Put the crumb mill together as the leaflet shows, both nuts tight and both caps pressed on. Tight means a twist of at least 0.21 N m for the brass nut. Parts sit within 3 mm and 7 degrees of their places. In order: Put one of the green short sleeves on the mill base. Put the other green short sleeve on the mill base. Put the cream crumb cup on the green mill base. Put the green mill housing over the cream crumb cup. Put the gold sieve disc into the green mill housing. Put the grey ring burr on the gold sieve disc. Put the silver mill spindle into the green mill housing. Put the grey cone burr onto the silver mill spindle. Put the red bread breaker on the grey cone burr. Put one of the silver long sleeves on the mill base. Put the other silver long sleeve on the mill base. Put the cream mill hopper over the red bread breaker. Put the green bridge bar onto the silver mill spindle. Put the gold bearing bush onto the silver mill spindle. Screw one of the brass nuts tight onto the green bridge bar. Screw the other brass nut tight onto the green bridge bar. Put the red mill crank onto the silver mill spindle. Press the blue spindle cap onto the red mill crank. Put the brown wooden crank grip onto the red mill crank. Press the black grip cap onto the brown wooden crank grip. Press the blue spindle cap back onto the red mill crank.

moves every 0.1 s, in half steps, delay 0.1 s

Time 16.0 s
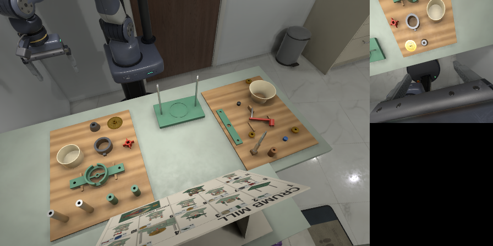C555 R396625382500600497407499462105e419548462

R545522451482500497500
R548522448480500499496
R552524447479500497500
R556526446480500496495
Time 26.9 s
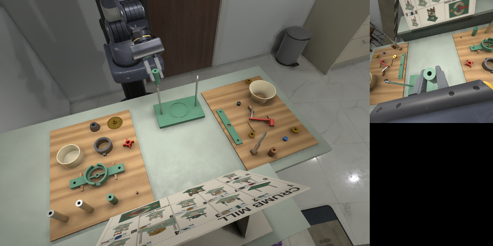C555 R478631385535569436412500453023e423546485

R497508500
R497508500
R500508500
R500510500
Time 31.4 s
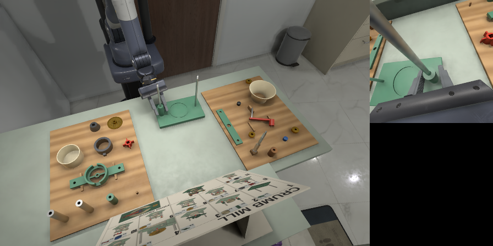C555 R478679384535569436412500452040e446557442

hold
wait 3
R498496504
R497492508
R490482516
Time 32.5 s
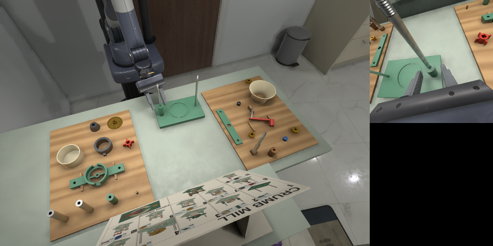C555 R475673390535569436412500452046e441553451

R468464515500506500500
R452466491500512500500
R437466467500520500500
R431468454500524500500
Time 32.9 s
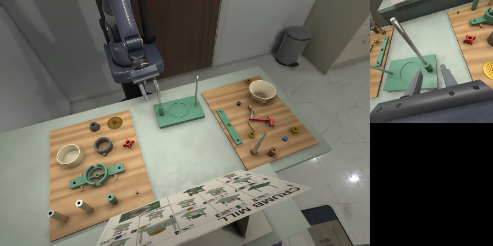C555 R468665392532569434410500456046e434548463

R428470451500524500500
R427470449498524501500
R430472447498524501500
R445482436500518500500
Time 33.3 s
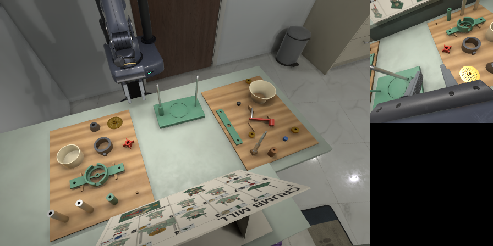C555 R453658382520568430404500473046e429547467

R459494422500514500500
R475504410500510500500
R487512403498506501500
R490514400498504501500
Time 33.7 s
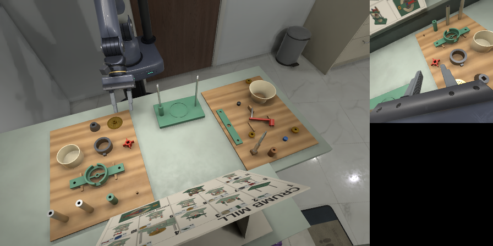C555 R444656366512569428401500484046e429549458

R490514403500504500500
R492514402499504498500
R493516400499504498500
R493514400
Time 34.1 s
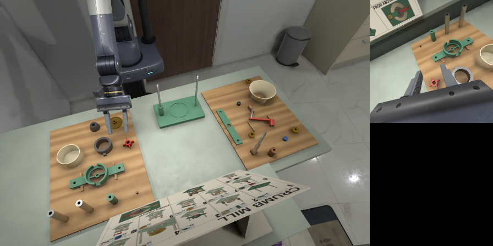C555 R443660343509568428401500487046e430555441

R491512404500502500500
R493512406500504500500
R493514406
R495514409497502500500
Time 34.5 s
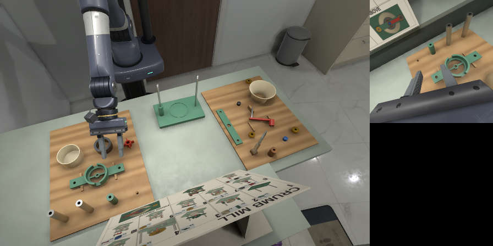C555 R441663321508569428401500490046e430565425

R496514413497502500500
R499516432
R502520453500500500503
R502522469
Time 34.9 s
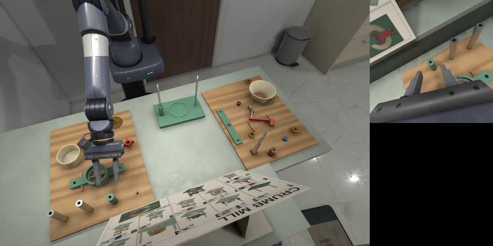C555 R441667303507568427400500491046e431577413

R503526479498500501494
R501526483
R501526483499500498497
R500526482
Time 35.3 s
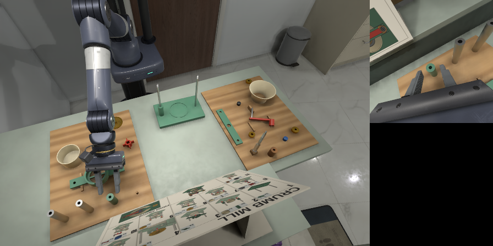C555 R441673297506568427400499491043e431583408

R501526483
R501524483
R501520483
R501514489
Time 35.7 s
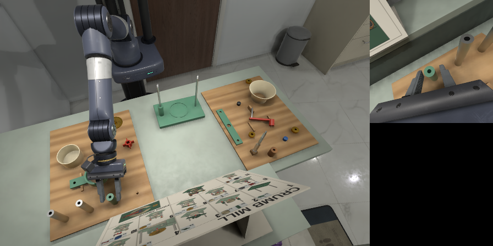C555 R441679292507568427400500491042e431590403

R500506497500500500503
R500500500
R500498500500500500496
hold
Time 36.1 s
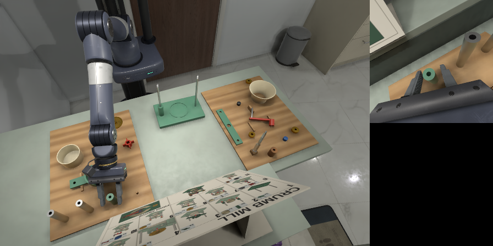C555 R442681290507568427400500491045e432592402

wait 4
R500498503
hold
R500496503
hold
R500498503
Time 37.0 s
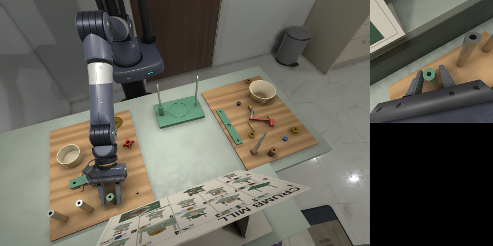C555 R442681290507568427400500491040e432592402

hold
R500498503500500500493
hold
R498498501500500500493
hold
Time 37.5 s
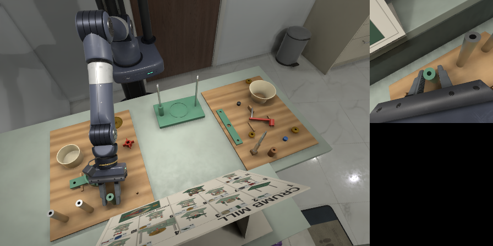C555 R442681291507568427400500491033e432592402

R498498501500500500493
hold
R498498501500500500493
hold
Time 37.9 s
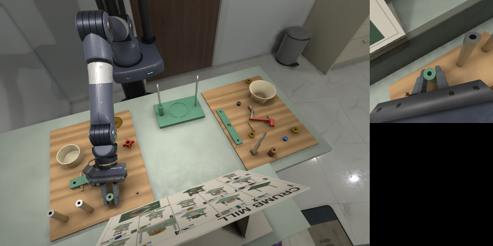C555 R442681291507568427400500491023e432592402

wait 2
R498496501
R498490501
R498476501
R500464503
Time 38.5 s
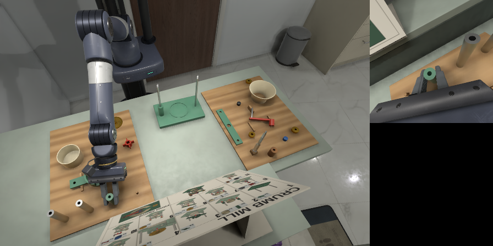C555 R442680291507569427400500491022e432592402

R505456509
R511452519
R523444539500496500500
R536442556500492500500
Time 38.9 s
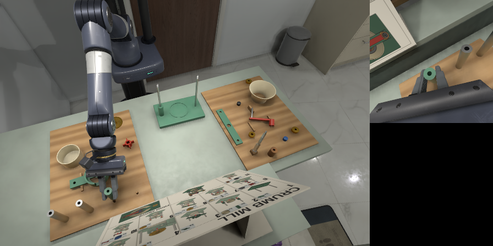C555 R444670293507568427400500490022e432586406

R541440563500492500500
R544438563500492500500
R545438561500492500500
R547438560500490500500
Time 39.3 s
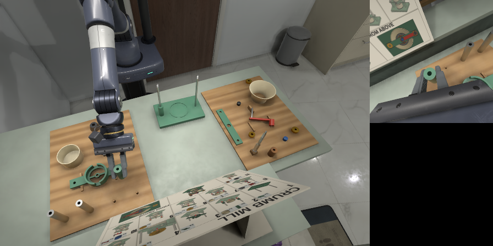C555 R453657307511568428401500484022e434572418

R547438563500490500500
R543438566500490500500
R543438566500490500500
R543438566502490499500
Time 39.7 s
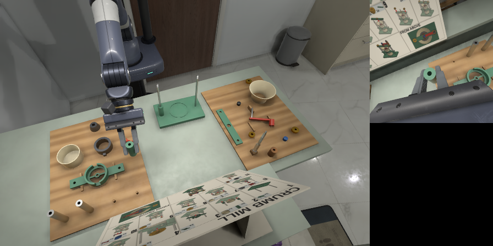C555 R463644321517568428403499477022e436561432

R543440568502488499500
R543444568500488500500
R543452566500488500500
R545462567500486500500
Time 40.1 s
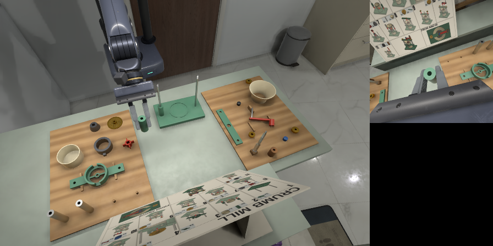C555 R473631336523568430405500469022e436553446

R550478570502486499500
R554490575502484499500
R555496576500484500500
R557496578500484500500
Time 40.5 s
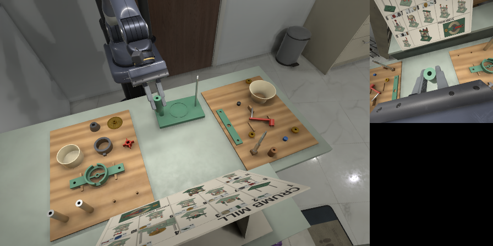C555 R484627351530568433409500458022e435549458

R555498576502482499500
R555500576502482499500
R555498576500482500500
R557496578500480500500
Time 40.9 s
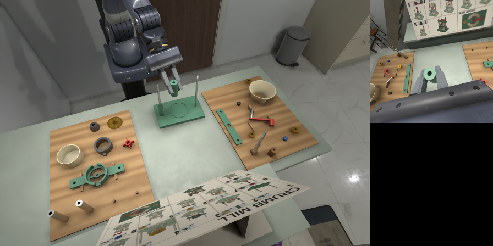C555 R497627368539568438415500447022e434547467

R553496576502480499500
R553496576502478499500
R554496575500478500500
R553500573500480500500
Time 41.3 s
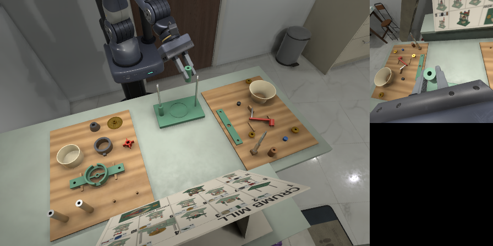C555 R510626387549568446426500433022e431546474

R541506560502484499500
R527512540502488499500
R516516521
R507518508
